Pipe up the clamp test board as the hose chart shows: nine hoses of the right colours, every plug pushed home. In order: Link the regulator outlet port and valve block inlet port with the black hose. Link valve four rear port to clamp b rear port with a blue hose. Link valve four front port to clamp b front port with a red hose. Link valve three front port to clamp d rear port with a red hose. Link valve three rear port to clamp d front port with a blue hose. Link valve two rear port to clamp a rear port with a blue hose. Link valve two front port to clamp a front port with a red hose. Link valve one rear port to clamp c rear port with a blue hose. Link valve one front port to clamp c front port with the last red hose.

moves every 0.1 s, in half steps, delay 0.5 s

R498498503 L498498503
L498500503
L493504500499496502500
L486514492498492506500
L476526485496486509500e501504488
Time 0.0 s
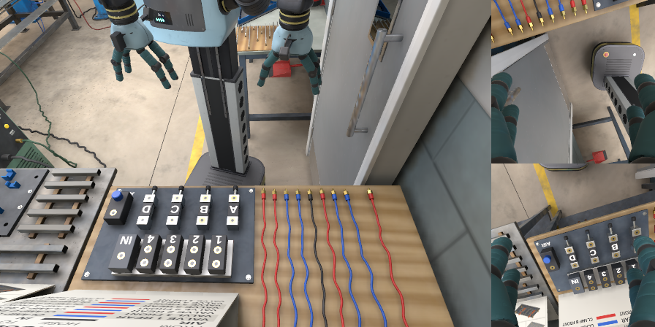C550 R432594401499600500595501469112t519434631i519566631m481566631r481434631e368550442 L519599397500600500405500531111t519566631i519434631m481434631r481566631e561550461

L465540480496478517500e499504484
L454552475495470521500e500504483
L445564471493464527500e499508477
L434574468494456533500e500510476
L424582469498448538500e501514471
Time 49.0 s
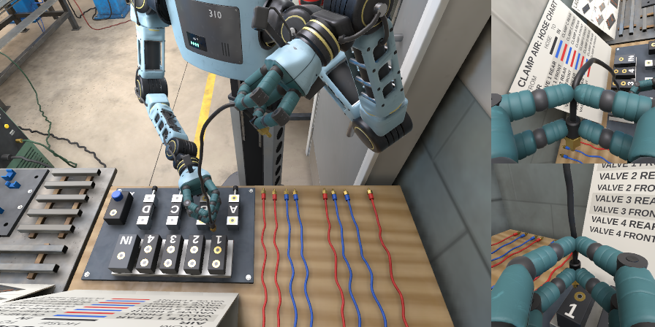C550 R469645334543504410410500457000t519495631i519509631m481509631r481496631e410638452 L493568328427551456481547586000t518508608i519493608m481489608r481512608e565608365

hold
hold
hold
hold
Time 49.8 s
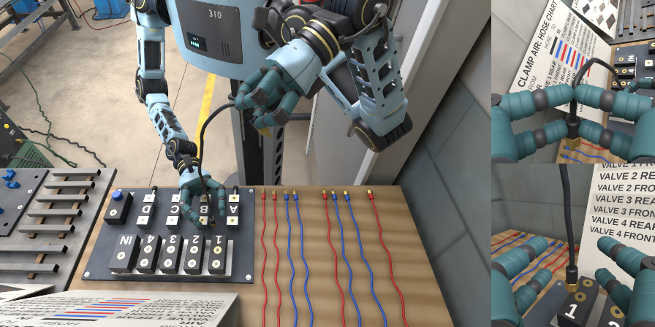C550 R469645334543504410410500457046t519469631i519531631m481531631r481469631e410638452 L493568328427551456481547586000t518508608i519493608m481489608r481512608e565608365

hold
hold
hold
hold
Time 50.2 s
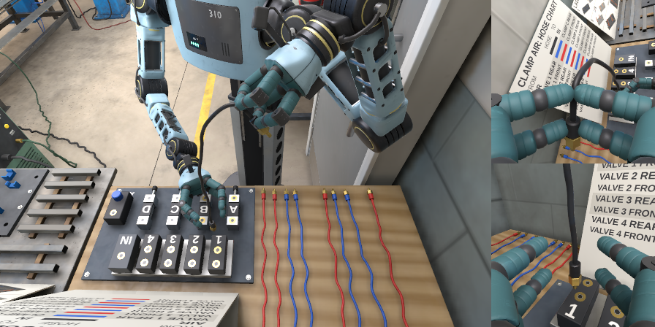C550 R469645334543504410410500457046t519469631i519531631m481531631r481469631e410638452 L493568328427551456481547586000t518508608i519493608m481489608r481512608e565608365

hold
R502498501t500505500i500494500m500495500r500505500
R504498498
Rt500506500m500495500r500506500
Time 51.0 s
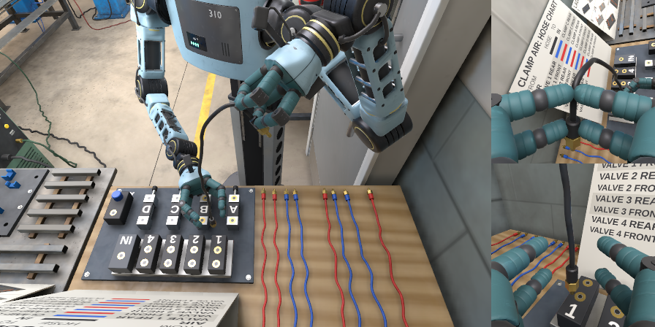C550 R469645334543504410410500457044t519469631i519530631m481530631r481470631e410638452 L493568328427551456481547586000t518508608i519493608m481489608r481512608e565608365

Rt500506500i500494500m500495500r500506500
Rt500506500i500494500m500495500r500506500
Rt500506500i500494500m500495500r500506500
Rt500506500i500494500m500495500r500506500
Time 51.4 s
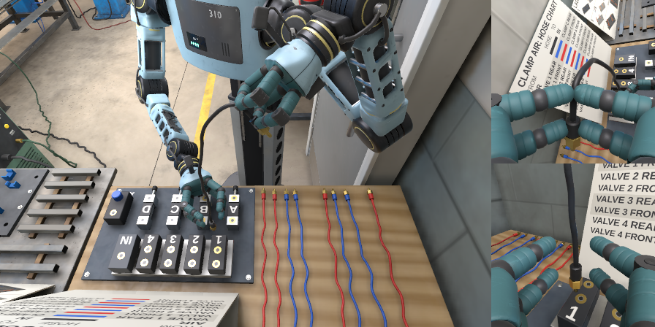C550 R470645333543504410410500457029t519477631i519523632m481524631r481477631e411638451 L493568328427551456481547586000t518508608i519493608m481489608r481512608e565608365

Rt500506500i500494500m500495500r500506500
Rt500506500i500494500m500495500r500506500
Rt500506499i500494499m500500499r500501499
Rt500507499i500493499m500500499
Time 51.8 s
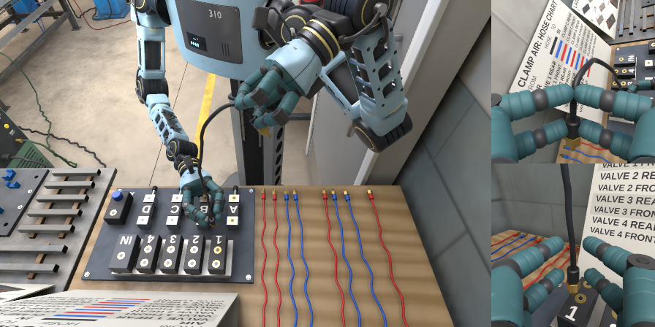C550 R469645333543504410410500457015t519485631i519516632m481519631r481484631e411638451 L493568328427551456481547586000t518508608i519493608m481489608r481512608e565608365

Ri500497499
Rt500507496i500490495m500490497r500511496
Rt500512494i500482491m500482494r500518493
Rt500515491i500476487m500477490r500523489
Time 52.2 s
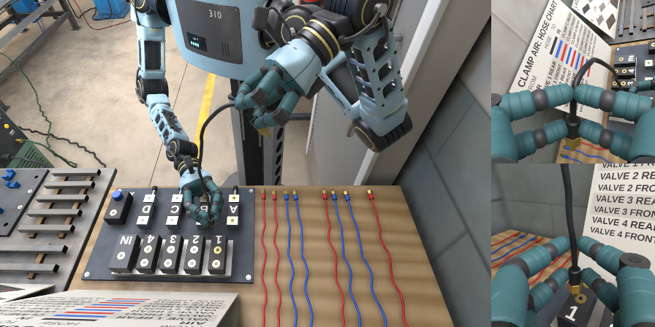C550 R469645333543504410410500457004t519491632i519511632m481515632r481488632e411638451 L493568328427551456481547586000t518508608i519493608m481489608r481512608e565608365

Ri500477488
hold
Rr500521490
R490500507 L491508499502504501500
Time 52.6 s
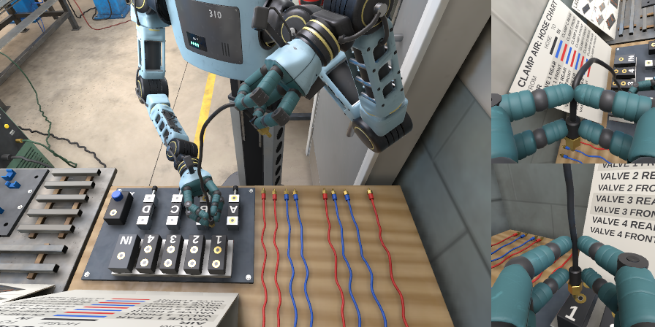C550 R469645333543504410410500457003t519492633i519511633m481515631r481489631e411638451 L493568328427551456481547586000t518508608i519493608m481489608r481512608e565608365

R471504514497504500500 L475526490505508506500
R448510522497506500500 L453550479508514513500
R429514528496510499500 L436568472510518517500
R413516534496512499500 L423584467513520519500
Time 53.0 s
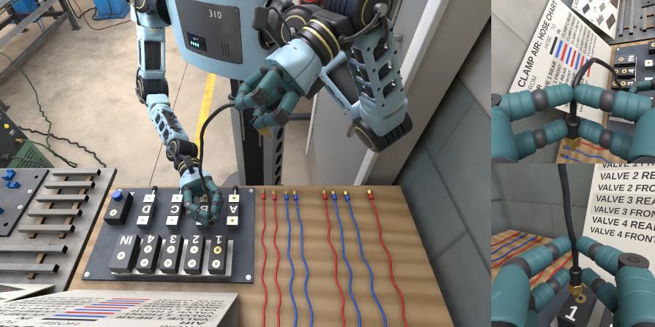C550 R469645333543504410410500457002t519492632i519510632m481514631r481491631e411638451 L493568328427551456481547586000t518508608i519493608m481489608r481512608e565608365

R402518538496514499500 L409596465517524522500
R395518541496514499500 L402604465517524524500
R392518539496516499500 L398610467519524525500
R390518538496518499500 L396612471520522524500
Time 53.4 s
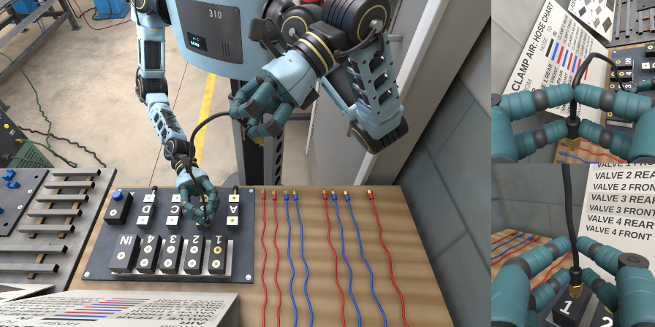C550 R466646335542503409409500458002t519492632i519510632m481514631r481491631e410639454 L489572326423550460483544588000t518508608i519493608m481489608r481512608e564611366

R391518536496518499500e507502556 L394612477521520522500
R394516535497518500500e509502553 L392612483521518522500
R397514535497520500500e509500546 L392610487521514522500
R399512532498520499500e508500540 L390610493519512521500
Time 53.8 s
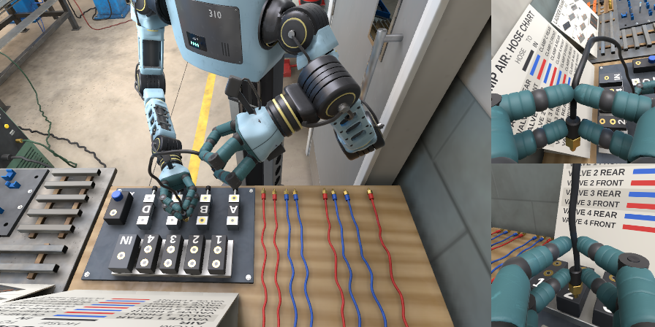C550 R450649341535501406406499465002t519492632i519510632m481514631r481491631e406640465 L475588320413543476491534594000t518508608i519493608m481489608r481512608e556621370

R402510528498520499500 L388610499519510521500
R406510526498520499500 L388610506517506522500
R409508524500522500500 L389608512517504522500
R416506522501522498500 L391604519513500519500
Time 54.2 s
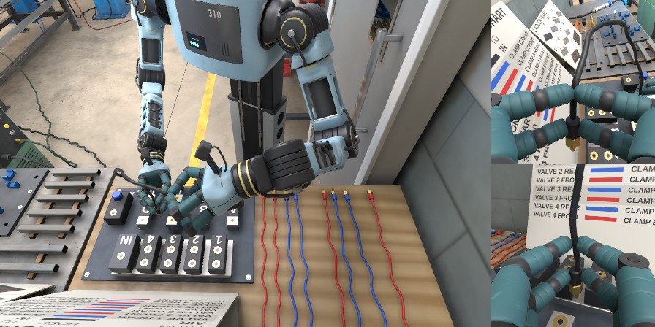C550 R431652346526500403403499474002t519492632i519510632m481514631r481491631e405640474 L457607315406533493500521598000t518508608i519493608m481489608r481512608e545629373

R427504517501520498500t500516493 L396598522512498518500
R438502512501518498500 L405588524508494516500
R453502508501514498500 L417578524505492513500
R465502505501512498500 L428566522503492510500
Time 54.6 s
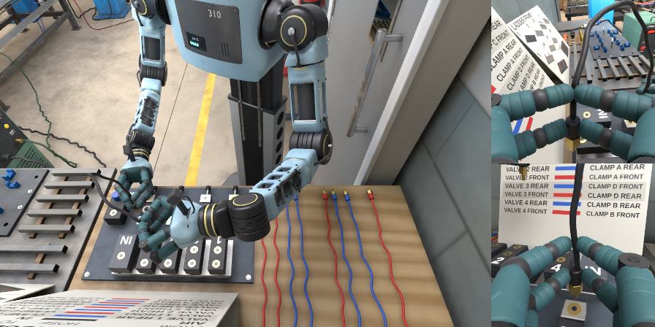C550 R414654351515499401401499485002t519492632i519510632m481514631r481491631e406640481 L438625314402520503505509599000t518508608i519493608m481489608r481512608e531633376

R476502503 L440554519503494507500
R484502501500506500500 L454542514502494504500
R493502500500504500500 L466532510
L478520507
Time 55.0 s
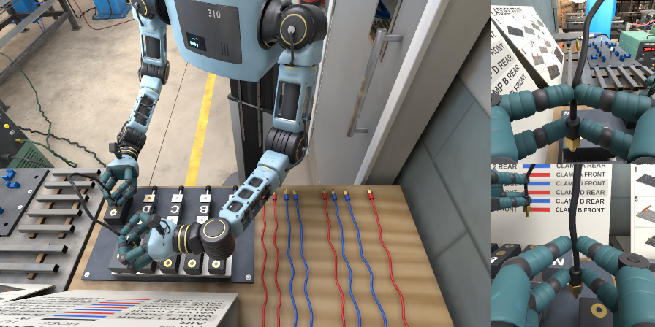C550 R400655354503500400400500497002t519492632i519510632m481514631r481491631e407639484 L420642317400508504504502600000t518508608i519493608m481489608r481512608e516635379

hold
L497502500
hold
hold
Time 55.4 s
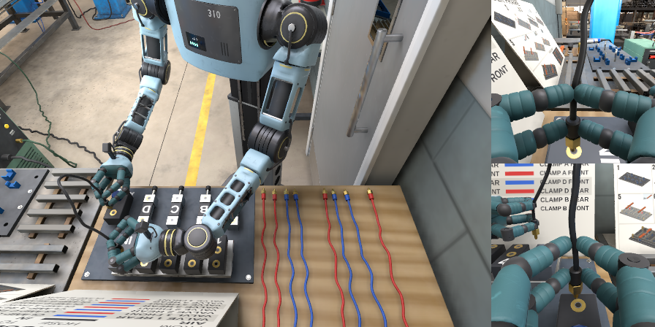C550 R395656355498500400400500502002t519492632i519510632m481514631r481491631e407640484 L409652320400503501501500600000t518508608i519493608m481489608r481512608e506633381

hold
hold
hold
L503498502
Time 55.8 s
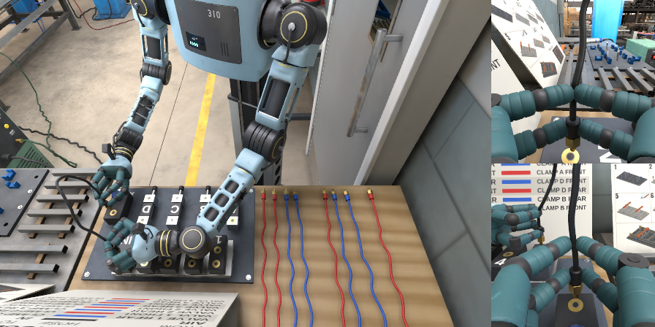C550 R394656354497500400400501503002t519492632i519510632m481514631r481491631e408640483 L406655320400502500500500600000t518508608i519493608m481489608r481512608e503632381

L504498501
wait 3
R503508500
R503514500
R503516500
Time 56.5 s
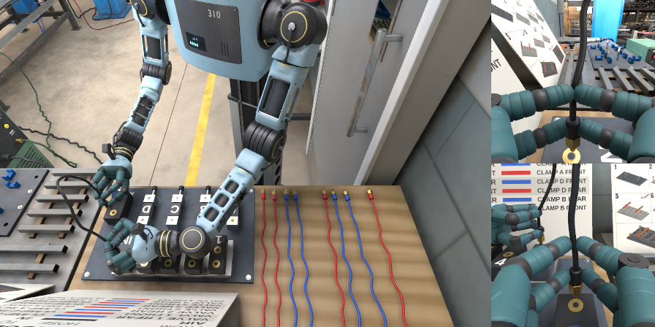C550 R394656354497500400400501503002t519492632i519510632m481514631r481491631e408640483 L406655320400503500500500600000t518508608i519493608m481489608r481512608e503632381

R502512501
R502510501
R502508501
R502506501
R502506501
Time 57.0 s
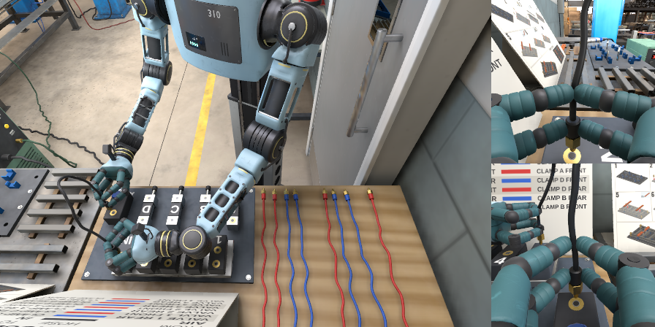C550 R394657354497500400400501503002t519492632i519510632m481514631r481491631e409640483 L406655320400503500500500600000t518508608i519493608m481489608r481512608e503632380

hold
R502502501
hold
hold
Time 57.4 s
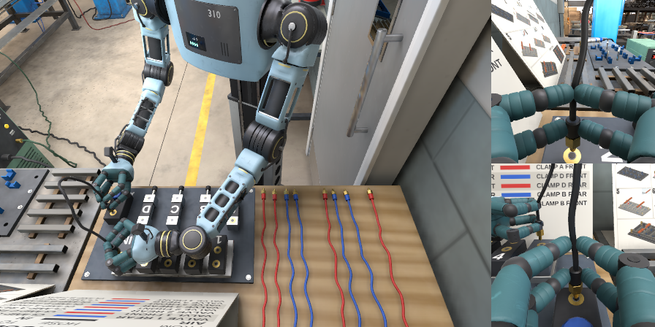C550 R394660354497500400400501503002t519492632i519510632m481514631r481491631e410641482 L406655320400503500500500600000t518508608i519493608m481489608r481512608e503632380

hold
L502500501t500494495i500509493m500510493r500490493
L502504501t500495497i500507495m500508495r500492495
L502506501t500496497i500506496m500506496r500493496
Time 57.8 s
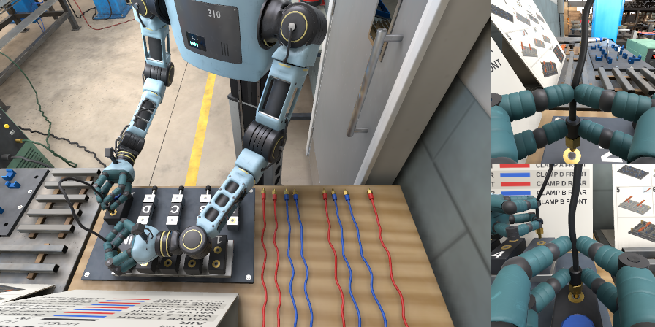C550 R394660354497500400400501503002t519492632i519510632m481514631r481491631e410641482 L406655320400503500500500600000t518508608i519493608m481489608r481512608e503632380

L502506501t500497498i500505497m500505497r500495497
L502506501i500504497m500505497r500495497
L502506501t500497499i500503498m500504498r500496498
L502506501t500498499
L502506501
L502506501r500496498
L502506501i500503498m500504498
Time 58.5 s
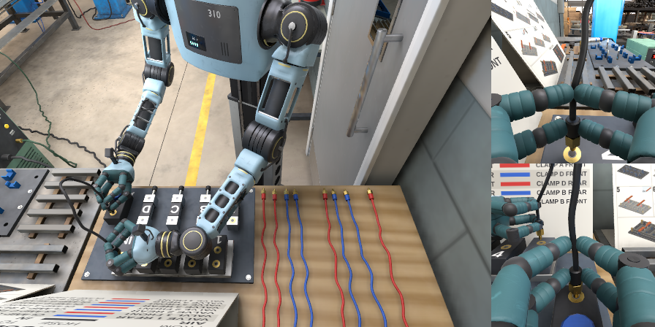C550 R394660354497500400400501503002t519492632i519510632m481514631r481491631e410641482 L406656320400503500500500600000t518508608i519493608m481488608r481512608e503632380

hold
L502502501r500497498
hold
hold
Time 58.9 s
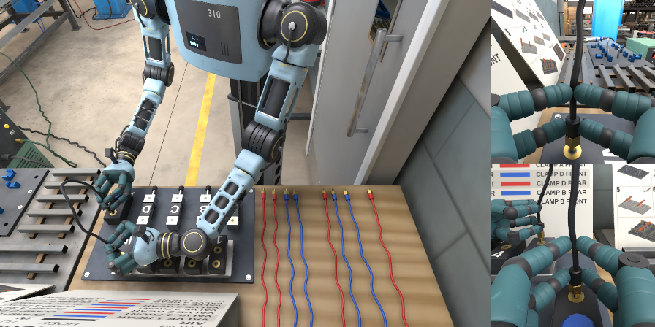C550 R394661354497500400400501503002t519492632i519510632m481514631r481491631e410641482 L406657320400503500500500600000t518508609i519492609m481488609r481512609e503631380

R502502501t500518490i500473485m500474487r500525486 L502502501t500497498i500505497m500505497r500495497
R502506501t500526484i500462474m500463477r500536475 L500504503t500493495i500511492m500512492r500488492
R502508501t500530480i500459468m500459471r500540469 L502508501t500489490i500517485m500518484r500482485
R502512501i500458468 L502512501t500487489i500519483m500520482r500481483
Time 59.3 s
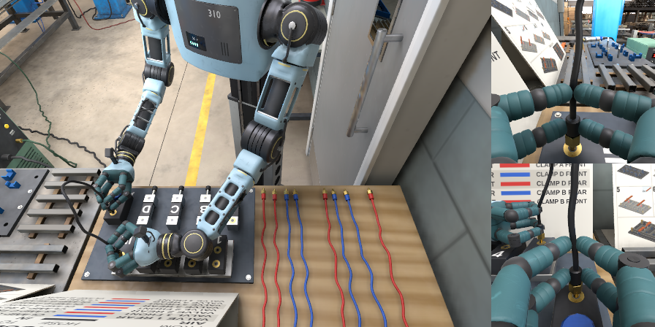C550 R394661354497500400400501503002t519492632i519510632m481514631r481491631e410641482 L406658320400503500500500600000t518508609i519491609m481487609r481512609e502631379

R502516501m500459470 L502516501i500518483
R500520500501500498500 L499518502
R500522500 L499520502500500500500
R500524500 L499524502
R500524500 L499524502
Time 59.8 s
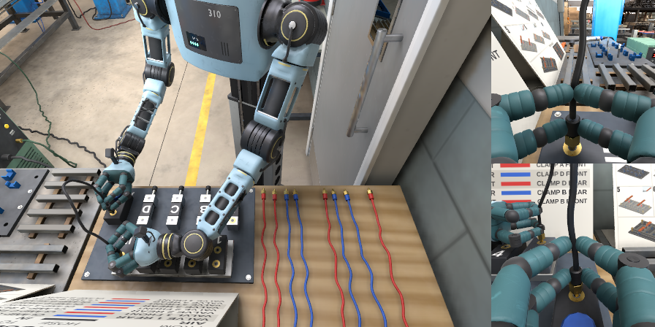C550 R394661354497500400400500503001t519492632i519509632m481514631r481492631e411641481 L406659320400503500500500600000t518508608i519493608m481488609r481511608e502631379

R498524499 Lr500482483
Rm500458470
hold
R500510500 L499508502
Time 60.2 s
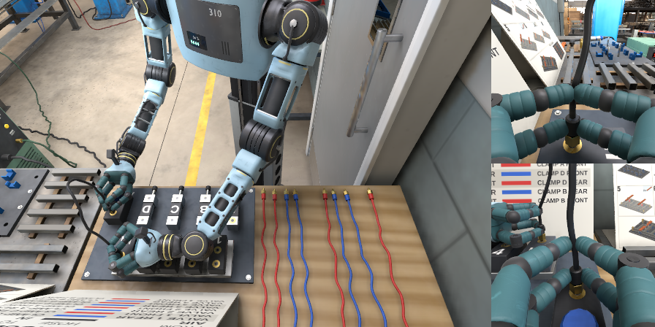C550 R395662354497499400400500503001t519492632i519509632m481514631r481492631e412641480 L406660320400502500500501600000t519507608i519493608m481489609r481511608e501629378

R500504500 L499502502
R500500500 L499500502
R499498502 L499498502
L499498502
